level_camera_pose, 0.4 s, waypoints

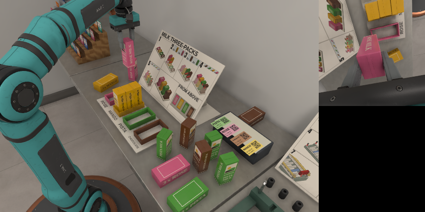R -136 417 903, 0 100 -1, -83 0 -56, 38. Base. Camera 694, 0 64 77, 100 0 0
R466604476500600499417500444038 B500500500

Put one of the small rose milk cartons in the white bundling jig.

R460633475500600500417500444035
